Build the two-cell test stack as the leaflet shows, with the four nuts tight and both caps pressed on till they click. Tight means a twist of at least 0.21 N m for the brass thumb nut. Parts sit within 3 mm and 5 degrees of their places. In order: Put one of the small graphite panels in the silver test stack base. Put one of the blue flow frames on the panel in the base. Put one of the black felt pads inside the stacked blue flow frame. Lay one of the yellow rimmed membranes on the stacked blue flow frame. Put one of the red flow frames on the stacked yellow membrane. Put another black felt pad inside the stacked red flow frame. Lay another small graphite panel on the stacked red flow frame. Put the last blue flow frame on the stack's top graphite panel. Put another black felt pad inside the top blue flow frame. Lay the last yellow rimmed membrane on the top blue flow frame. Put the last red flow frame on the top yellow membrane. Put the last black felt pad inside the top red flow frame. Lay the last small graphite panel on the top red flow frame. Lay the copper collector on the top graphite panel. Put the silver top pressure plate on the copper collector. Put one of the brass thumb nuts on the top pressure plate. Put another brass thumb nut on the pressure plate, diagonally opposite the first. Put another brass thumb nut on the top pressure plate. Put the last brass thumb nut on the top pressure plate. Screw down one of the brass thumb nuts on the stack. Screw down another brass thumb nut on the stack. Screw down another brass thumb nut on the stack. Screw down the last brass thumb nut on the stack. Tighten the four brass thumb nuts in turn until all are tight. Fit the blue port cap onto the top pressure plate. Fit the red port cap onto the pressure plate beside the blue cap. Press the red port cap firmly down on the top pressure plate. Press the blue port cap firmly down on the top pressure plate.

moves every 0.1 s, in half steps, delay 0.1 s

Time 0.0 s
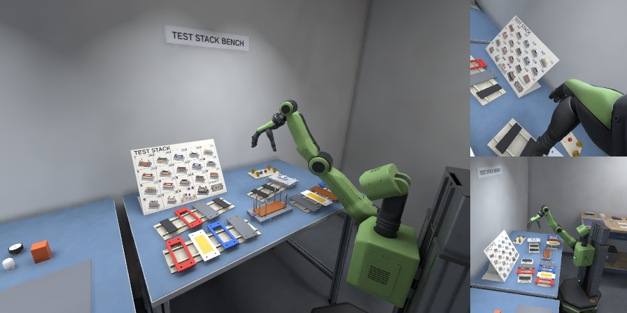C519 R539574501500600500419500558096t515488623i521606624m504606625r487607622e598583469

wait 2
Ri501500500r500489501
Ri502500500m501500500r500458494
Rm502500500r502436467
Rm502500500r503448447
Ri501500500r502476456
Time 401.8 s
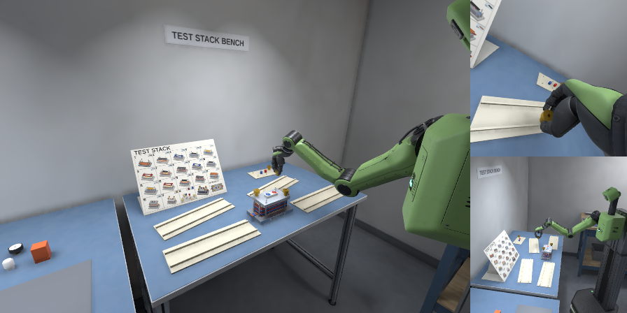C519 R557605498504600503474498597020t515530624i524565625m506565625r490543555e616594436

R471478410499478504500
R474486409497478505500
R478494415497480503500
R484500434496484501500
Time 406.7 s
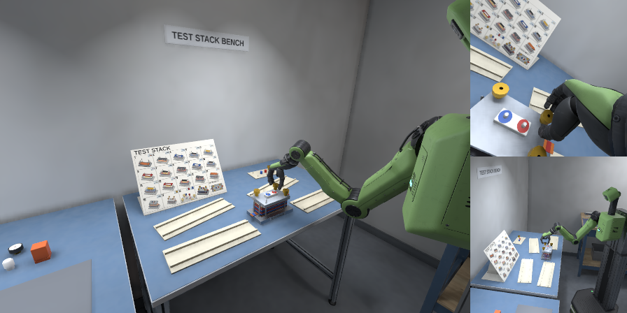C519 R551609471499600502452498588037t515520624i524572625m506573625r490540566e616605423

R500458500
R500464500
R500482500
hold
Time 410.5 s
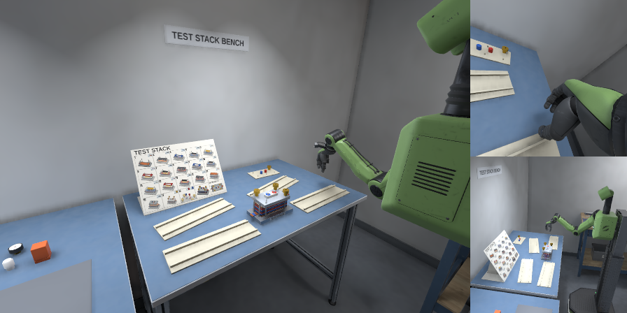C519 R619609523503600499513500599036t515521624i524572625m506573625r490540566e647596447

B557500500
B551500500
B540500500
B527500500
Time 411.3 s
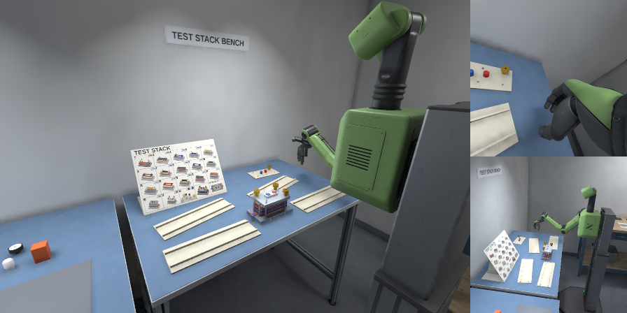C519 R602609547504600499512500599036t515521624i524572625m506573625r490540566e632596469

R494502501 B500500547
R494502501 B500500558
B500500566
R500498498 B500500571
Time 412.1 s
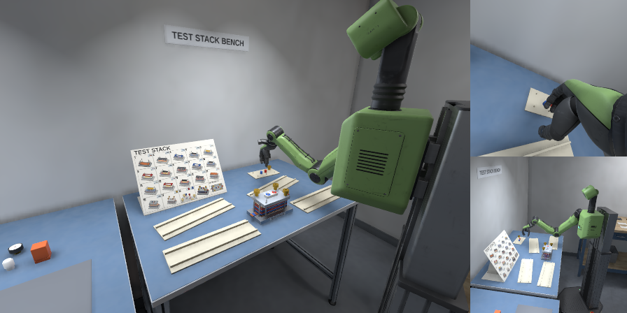C519 R539609534504600500476501597036t515521624i524572625m506573625r490540566e594596472

B500500551
B500500539
B500500525
R502500501 B500500511
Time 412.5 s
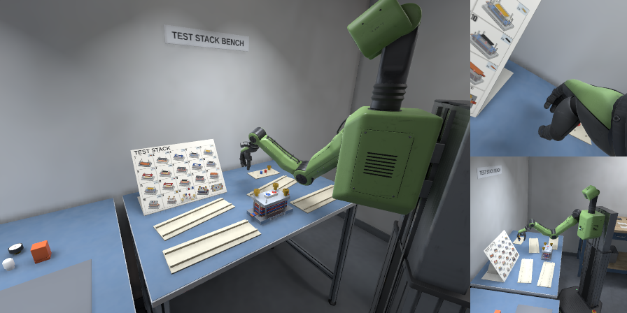C519 R516609523504600501462501592036t515521624i524572625m506573625r490540566e581596470

hold
hold
hold
hold
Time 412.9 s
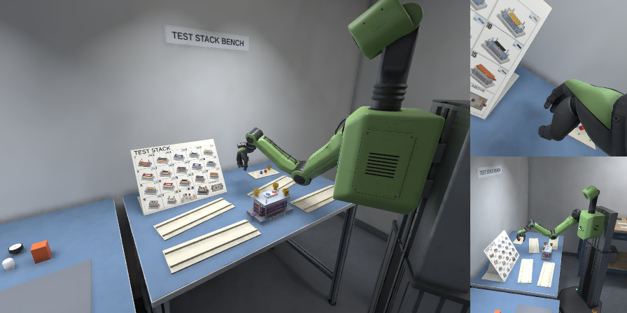C519 R515609523503600501461500592036t515521624i524572625m506573625r490540566e581596470

R508504517500504498500
R519510537500510498500
R535516562501518496500
R548522581501524496500
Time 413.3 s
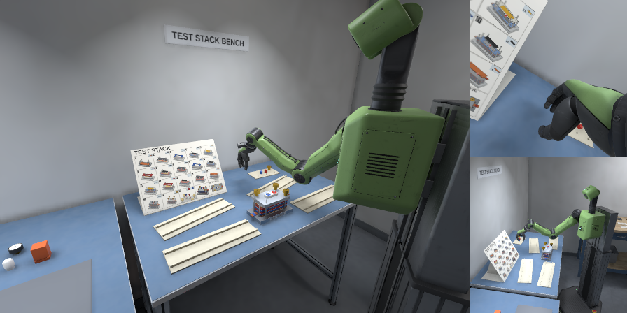C519 R518610528505600501466501594036t515521624i524572625m506573625r490540566e583593474

R556522590501528496500
R560522591501528496500
R564520588501528498500
R569520584501528498500
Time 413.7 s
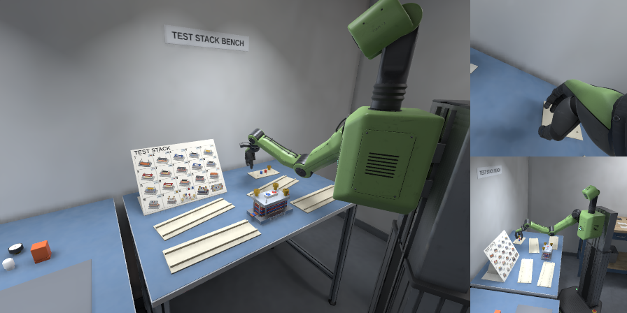C519 R530615547509600499486502599036t515521624i524572625m506573625r490540566e587587481

R573518581502528500500
R575518581502528501500
R578516578502528501500
R581516573503526503500
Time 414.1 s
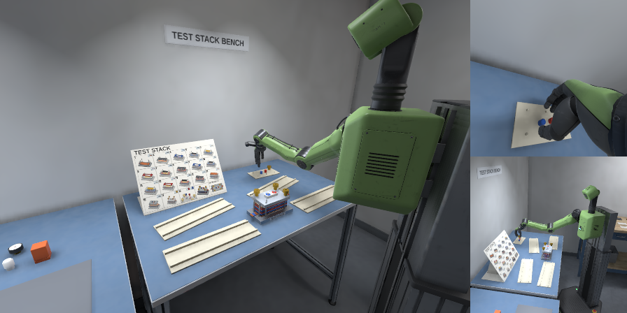C519 R545619565509600498508501600036t515521624i524572625m506573625r490540566e589580487

R582514567505526505500
R580512559505524505500
R564508544505518505500
R541504527503512503500
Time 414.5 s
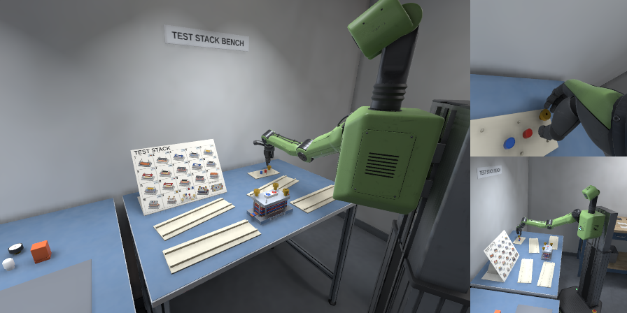C519 R562623579505600499526500597036t515521624i524572625m506573625r490540566e592573492

R519502512
hold
hold
hold
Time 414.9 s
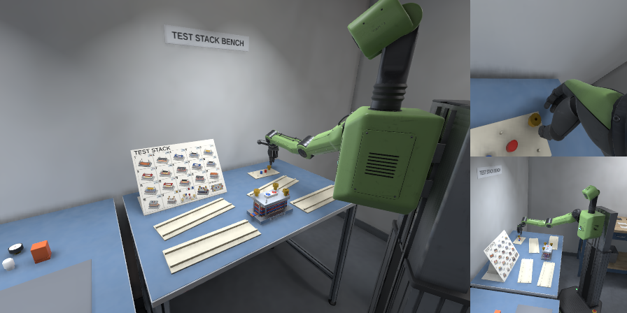C519 R566623582504600500530499596036t515521624i524572625m506573625r490540566e592572493

hold
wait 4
R494504499500500502500
R487508499501500504500
R484516500501500506500
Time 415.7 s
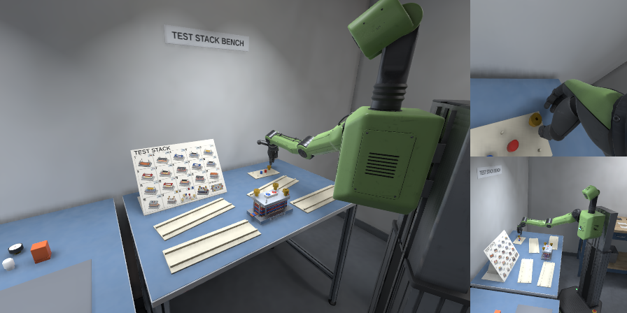C519 R565624582503600500529499596036t515521624i524572625m506573625r490540566e592572492

R484522502501498506500
R488526501499496504500
R496526499499496502500
R500520500500496500500
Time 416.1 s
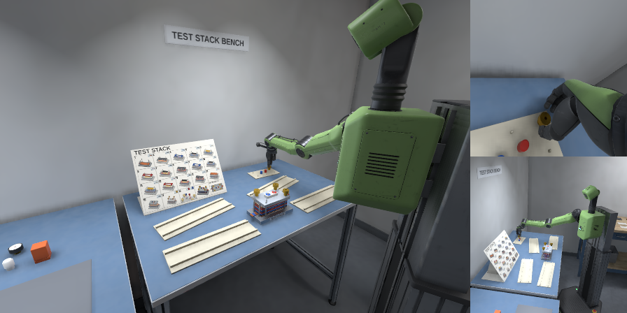C519 R562629582500600500528500596036t515521624i524572625m506573625r490540566e589571492

R500512500
R500506500
hold
hold
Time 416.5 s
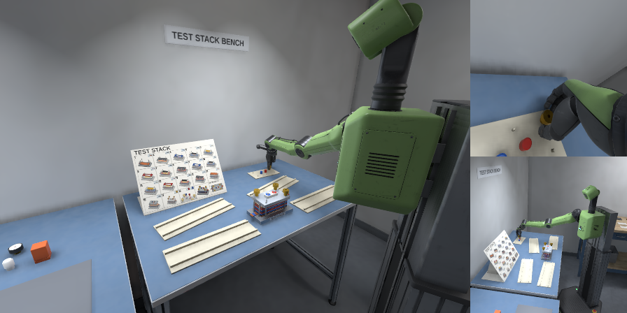C519 R562631582499600500526500596036t515521624i524572625m506573625r490540566e589572492

hold
Rt500508500i500492500m500492500
Rt500512500i500489500m500489500
Rt500512500i500489500m500488500
Rt500503500i500499500m500499500
Rt500508497i499499499m500498498r500500498
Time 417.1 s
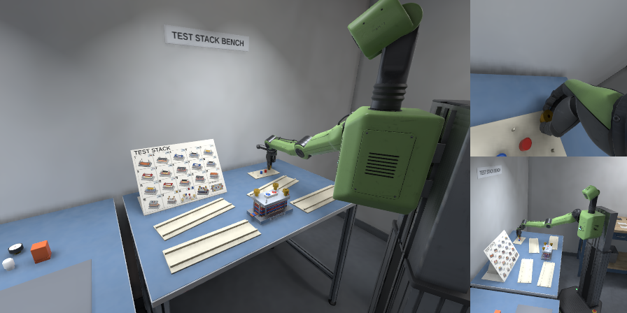C519 R562631582499600500526500596021t515528625i524564626m506565626r490540566e589572492

Rt501515495i498496498m500495497r500500497
Rt501516495i499494498m500493497
Rt501516495i499491497m500490496r500500497
R500496500t501512496i499493498m500491497r500500497
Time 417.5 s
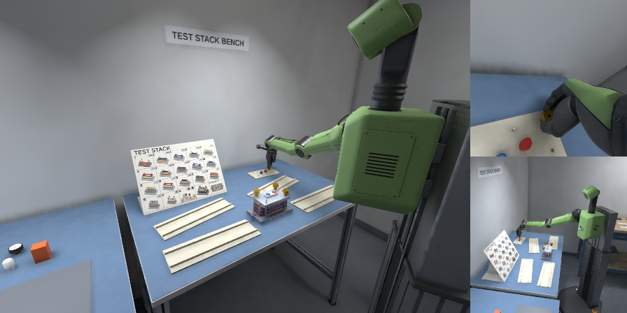C519 R562631582500600500526500596020t515531624i524565625m506566625r490540563e589572492

R500490498t501510498i499494499m499492498
R500480500500504500500t501510497i499495499m499493498r500500497
R500468500500506500500
R500462500500506500500r500501497
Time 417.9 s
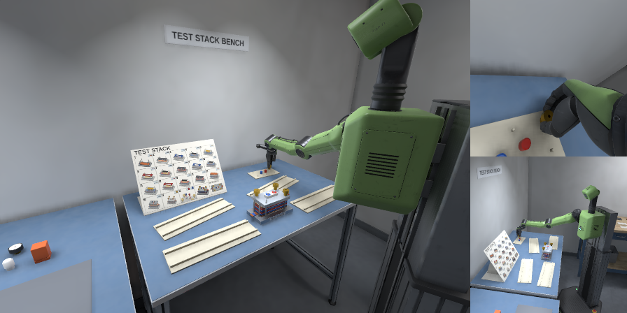C519 R562628582500600500528500596020t515529624i524564625m506565625r490540560e590571492

R500464498500504500500t501513496m500493497
R498474499500504500500t501515496i499494498m500492497r500501498
R500488498t502516495i499493498m500491496r500501498
R500496500r500501499
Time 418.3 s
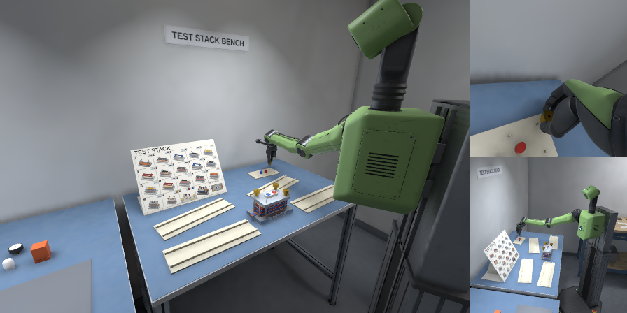C519 R562622582500600500531500595020t515530624i523564625m506565625r490541557e590571493

Rr500501499
Rt501516495
B497500503
B487500509
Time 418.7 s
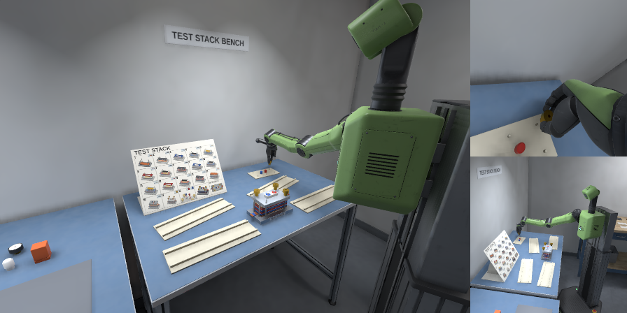C519 R562622582500600500531500595019t515530624i524564625m506565625r490543556e590571493

B472500518
B459499527
R505492495 B449498535
B442498538
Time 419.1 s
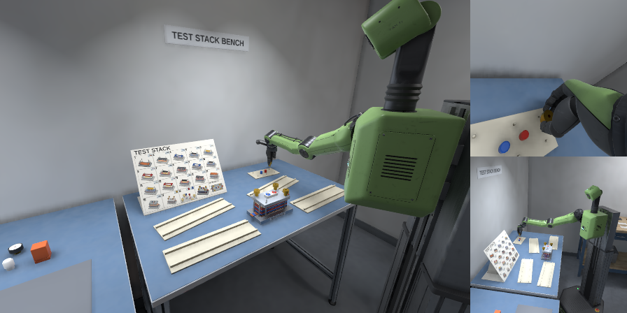C519 R561622573500600500525500597019t515530624i524564625m506565625r490543556e596571484

R498500499 B440498538
B442498538
B448498535
B457499528
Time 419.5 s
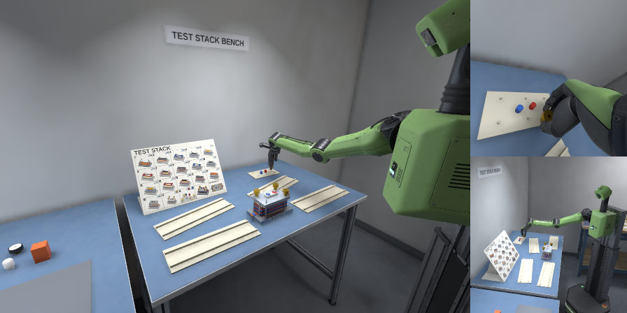C519 R561622556499600500514500599019t515530624i524564625m506565625r490543556e606571472

B469499519
R499502502 B483500511
hold
R497502503
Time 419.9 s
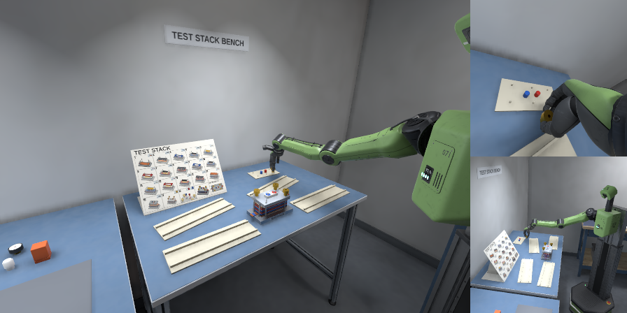C519 R562621549499600500509500600019t515530624i524564625m506565625r490543556e610571469

hold
hold
hold
hold
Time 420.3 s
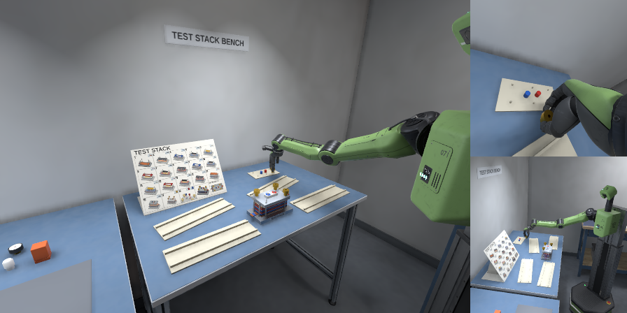C519 R562622549500600500509500600019t515530624i524564625m506565625r490543556e610571469

hold
R488496484500494498500
R473488465499488494500
R459482440500482492500
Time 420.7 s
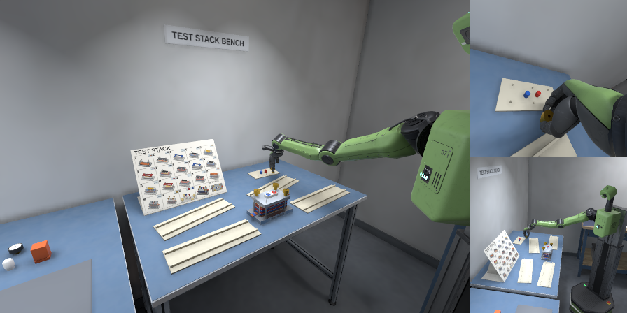C519 R560621547501600500506500600019t515530624i524564625m506565625r490543556e610573468

R449476422500476490500
R446472410500472490500
R449470405498470492500
R454472402498470492500
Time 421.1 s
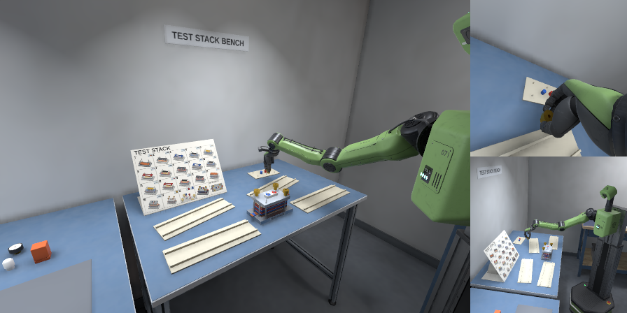C519 R550616530508600501488500599019t515530624i524563625m506565625r490543556e610581463

R458470401499470494500
R462470398499472496500
R466470399500472498500
R469470396500470500500
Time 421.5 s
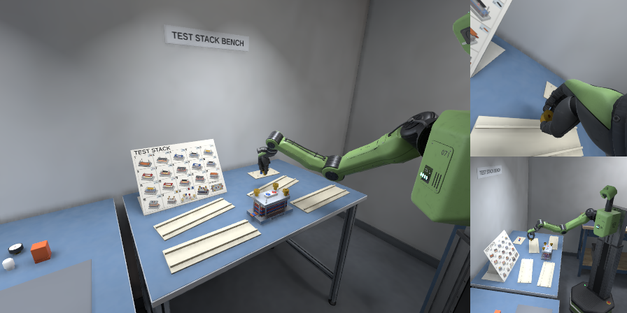C519 R542610509511599503466501594019t515530624i524563625m506565625r490543556e610588457

R473470393499470502500
R477472392499470502500
R481474392499468502500
R484478391497468503500
